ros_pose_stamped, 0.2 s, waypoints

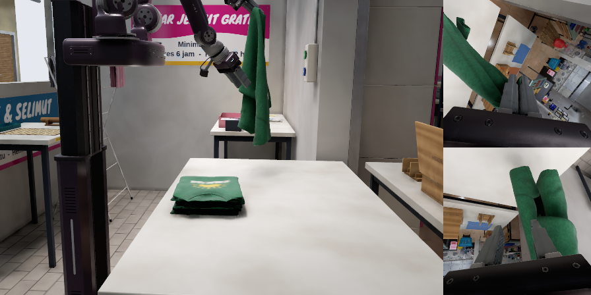R 439 72 356, 58 36 -73, -57 82 -5, 45. L 496 222 621, 75 5 -66, 63 26 74, 7. Base. Camera 472 -1478 400, -7 98 -18, 100 7 1
right_pose: {position: {x: 0.4393, y: 0.0722, z: 0.3558}, orientation: {x: -0.288, y: 0.884, z: 0.089, w: 0.357}}
right_gripper: {position: 0.0455}
left_pose: {position: {x: 0.4965, y: 0.2217, z: 0.6215}, orientation: {x: 0.546, y: 0.729, z: 0.271, w: 0.314}}
left_gripper: {position: 0.0066}
base: {forward: 0.0000, left: 0.0000, turn_left: 0.000}

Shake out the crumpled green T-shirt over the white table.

right_pose: {position: {x: 0.4371, y: 0.0696, z: 0.3547}, orientation: {x: -0.274, y: 0.883, z: 0.089, w: 0.371}}
left_pose: {position: {x: 0.5063, y: 0.2133, z: 0.6234}, orientation: {x: 0.515, y: 0.748, z: 0.252, w: 0.334}}
left_gripper: {position: 0.0037}
base: {forward: -0.0001, left: 0.0000, turn_left: 0.000}
